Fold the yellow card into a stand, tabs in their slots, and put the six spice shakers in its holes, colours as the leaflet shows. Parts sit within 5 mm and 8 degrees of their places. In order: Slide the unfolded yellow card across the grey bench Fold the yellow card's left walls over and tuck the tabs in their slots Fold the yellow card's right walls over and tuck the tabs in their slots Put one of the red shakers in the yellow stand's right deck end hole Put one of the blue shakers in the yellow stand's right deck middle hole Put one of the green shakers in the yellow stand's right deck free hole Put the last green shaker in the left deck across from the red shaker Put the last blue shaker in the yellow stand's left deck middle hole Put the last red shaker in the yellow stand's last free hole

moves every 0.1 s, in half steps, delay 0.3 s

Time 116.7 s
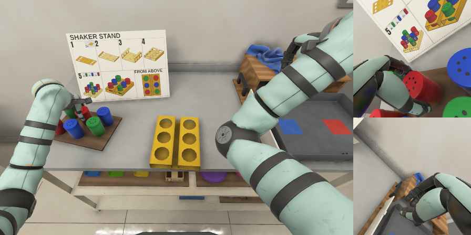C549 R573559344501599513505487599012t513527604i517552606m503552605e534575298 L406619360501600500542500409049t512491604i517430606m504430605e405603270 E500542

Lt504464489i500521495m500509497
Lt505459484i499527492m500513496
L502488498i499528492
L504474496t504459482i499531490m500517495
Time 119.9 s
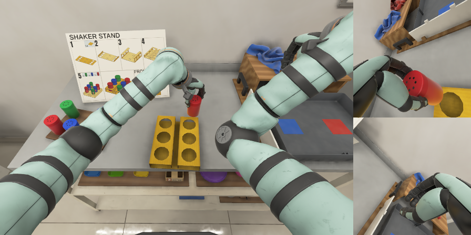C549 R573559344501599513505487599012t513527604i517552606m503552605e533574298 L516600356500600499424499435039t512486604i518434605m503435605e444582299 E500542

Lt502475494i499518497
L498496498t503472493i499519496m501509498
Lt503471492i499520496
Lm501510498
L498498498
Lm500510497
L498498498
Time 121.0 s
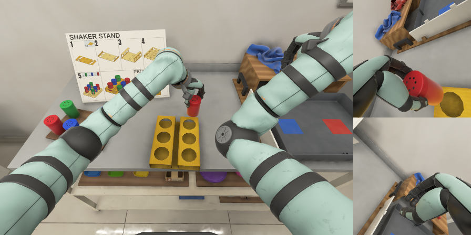C549 R573558344501599513505487599012t513527604i517552606m503552605e533575298 L515601356500600499424500435039t512486604i518434605m503436605e443583299 E500542

L498550498
L500548496
L502540496
L500546498500500502500t503469491i500520496m500509498
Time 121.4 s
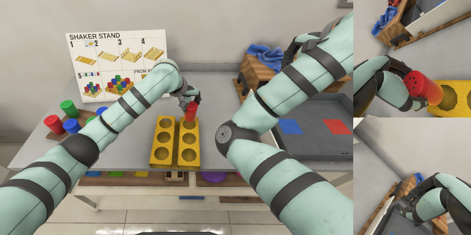C549 R573558344501599513505487599012t513527604i517552606m503552605e533574298 L513611356500600499424500435039t512487605i517434605m503436605e441589296 E500542

L500542500t503466489i500522494m500510497
L502530500t504463487i500524493m501510497
Lt505466488i499523494
Lt505468490i499521495m501505499
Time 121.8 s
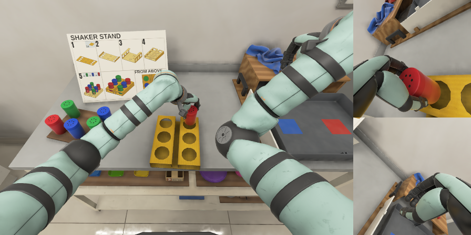C549 R573558344501599514505486599012t513527604i517552606m503552605e534575299 L513618357500600500424500435037t512486604i518434605m503438604e442591295 E500542

Lt505471491i499520496
Lt504473492i499519496m500504499
L502510498t504477494i499516497m500503499
L502496498t504479495i499515498m500502500
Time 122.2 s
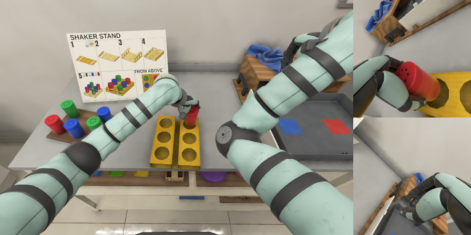C549 R573558344501599513505486599012t513527604i517552606m503552605e534575299 L513619356500600500424501435034t511484604i518435605m503441604e442592295 E500542

L500480498t504480496i499514498
L500458498
L502440496t502488498i499511499m501501500
L500438494
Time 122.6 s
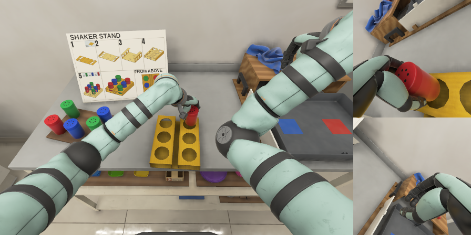C549 R573559344501599513505487599012t513527604i517552606m503552605e534575299 L513618356500600500424500435035t511484604i518434605m503440604e442591295 E500542

L498440494t501487497i499512498
L498450496t501484497i499514498m500503499
L500462498t502481496i500516497m500504499
L500478498t502479495i500517497m500505498
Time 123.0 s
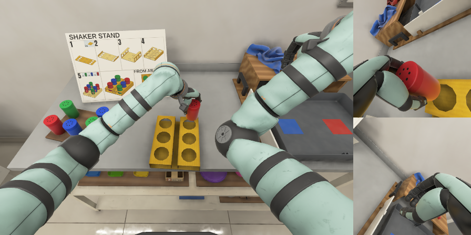C549 R573558344501599513505487599012t513527604i517552606m503552605e533574298 L513607355500600500424500435036t512484604i518433606m504439605e441586298 E500542

Lt503478494i499519496m500506498
hold
L500498496t503479495i499518496
hold
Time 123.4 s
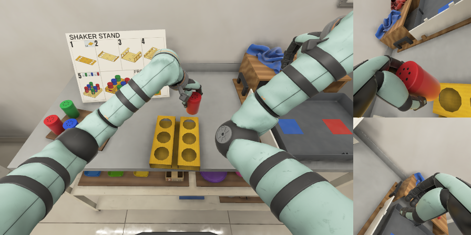C549 R573558344501599513505487599012t513527604i517552606m503552605e533574298 L513600355500600500424500435034t511484604i519433606m503440604e441583299 E500542

hold
L496518492t503481496i498516497m501503499
L493538486t503483496i498515497
L493548484i498514498m500502500
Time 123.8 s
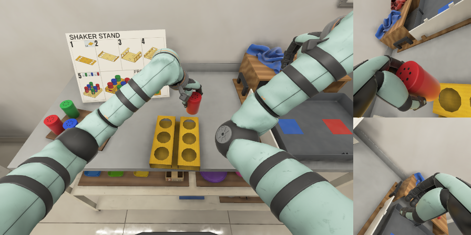C549 R573558344501599513505487599012t513527604i517552606m503552605e533574298 L513600355500600500424500435034t510484604i519434605m503441604e441583299 E500542

L495552486t503484497
L496556492
L498556496t502483496i499515497
L500548498
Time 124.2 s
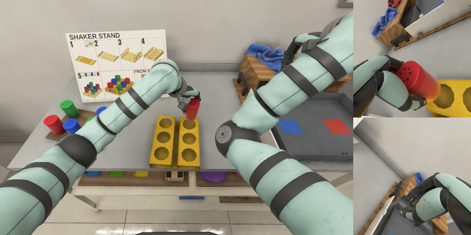C549 R573558344501599513505487599012t513527604i517552606m503552605e533574298 L512609353500600500424500435034t511484604i518434606m503441604e439590295 E500542

L500538498
L500526498
L500514496
hold
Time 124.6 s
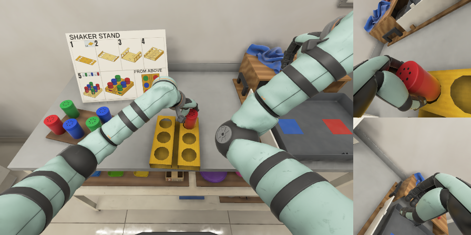C549 R573558344501599513505487599012t513527604i517552606m503552605e533574298 L512621353500600500424500435034t511484604i518434605m503441604e439594292 E500542

hold
Lt503481496i500516497m501504499
Lt503479495i500518497
Lt502483497i500514498
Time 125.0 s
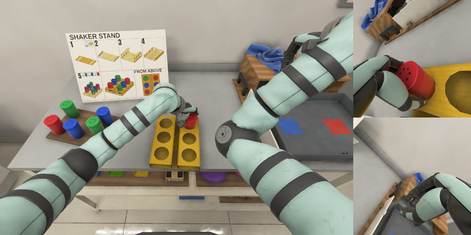C549 R573558344501599513505487599012t513527604i517552606m503552605e533575298 L512624352500600500424500435034t511484604i518434605m503441604e439595292 E500542

Lt501494499i499505499m500501499
L500500498t500501500i499499500m499499500
Lt500501500i499498500m499498500
Lt500501500i499497500m500497500
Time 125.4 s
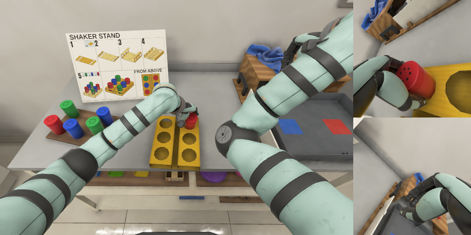C549 R573558344501599513505487599012t513527604i517552606m503552605e533575298 L512624352500600500424500435034t511484604i519434605m504441604e439595291 E500542

Lt500502500i500497500m500497500
Lt501506500i500493500m500492501
Lt502513500i500486500m500487501
Lt503515499i500483499m500487500
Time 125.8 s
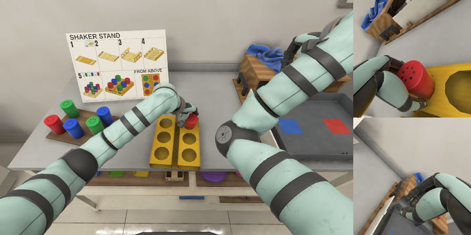C549 R573558344501599513505487599012t513527604i517552606m503552605e533575298 L512624353500600500424500435039t510487604i518432605m503438604e439595292 E500542

Lt502509500i500485499m501489500
Lt501502500i500496499m501491500
Li500505500m501493500
L500496498i500509500
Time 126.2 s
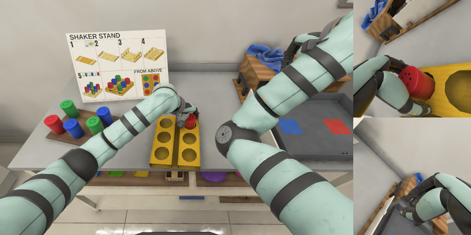C549 R573558344501599513505487599012t513527604i517552606m503552605e534575298 L512625353500600500424500435067t513500604i518416605m503426605e439595292 E500542

L500482498t500499500i500506501m500496501
L500464498m500499501
L500444498m500502500
L494432498500498500500m500504500
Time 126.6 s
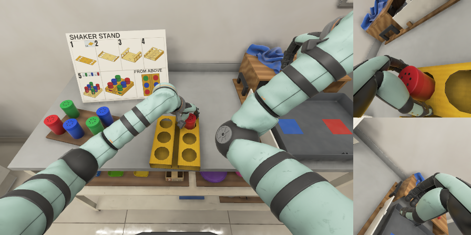C549 R573558344501599513505487599012t513527604i517552606m503552605e533575298 L512623352500600500424500435066t513499604i518422605m504420605e439595292 E500542

L464426498500486500500
L432432501500470500500
L406460504500458500500
L390488505498450500500e443514477
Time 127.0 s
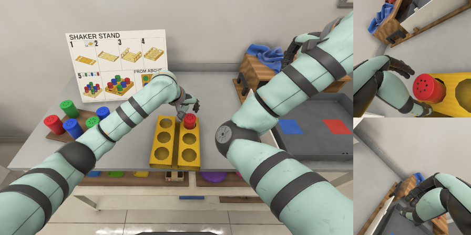C549 R573559344501599513505487599012t513527604i517552606m503552605e533575298 L509610353500600500427500431064t513499604i518423606m504422605e436590295 E500542

L382498507498446500500
L378500506500446502500
L376498504500446502500
L376498500500444500500
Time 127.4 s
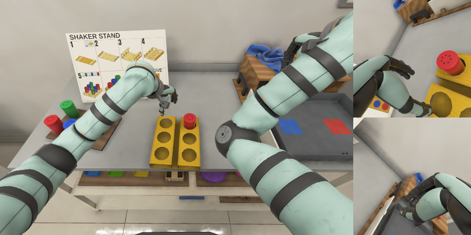C549 R573558344501599513505487599012t513527604i517552606m503552605e534575298 L486605355501600500456500410063t513499604i518423606m504423605e424592291 E500542

L378500500500444502500
L380500503498446502500
L380504503498448502500
L384508501500452502500
